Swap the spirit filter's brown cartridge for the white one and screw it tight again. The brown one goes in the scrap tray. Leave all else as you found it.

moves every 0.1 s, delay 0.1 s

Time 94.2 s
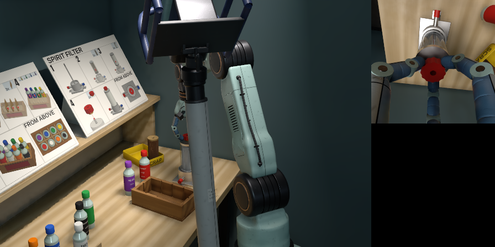C522 R501668636500600500447500585027t500478645i519510646m482511645e531576560

R502502501500552500500
R502502501500552499500
R502502500500551499500
R502502500500552499500
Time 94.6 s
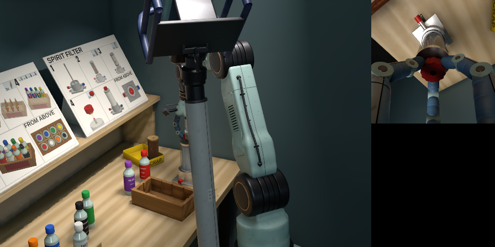C522 R501668636500600500522500598027t500478645i519510646m482511645e531576560

R502502500500553500500i474487484m523485486
R502502500500552500500
R502502499500552499500
R501502499499552499500
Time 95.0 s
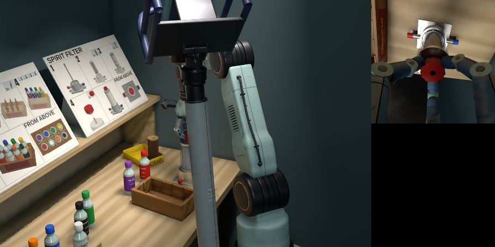C522 R501668636499600500585500553027t500478646i519510645m482510645e531576560

R501502499499552499500
R501502499500552499500
R501502499500553499500
R500502499500551500500
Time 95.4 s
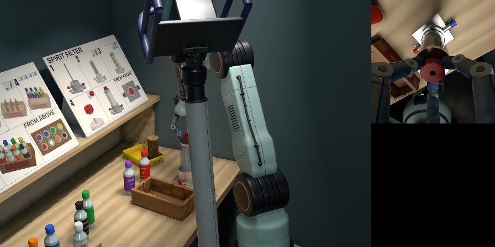C522 R501668636500600500597500478027t500478646i519510645m481510645e531576560

R500502499500551500500
R500502499499548499500
R500502499499531499500
R500502499500510500500
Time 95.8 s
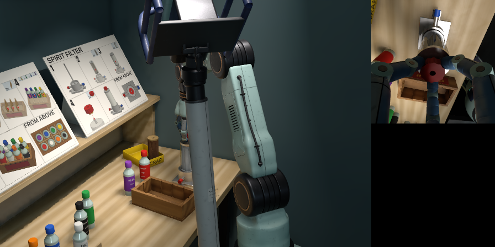C522 R501668636500600500559500419027t500478645i518510645m481510645e531576560

hold
hold
R500500500
hold
hold
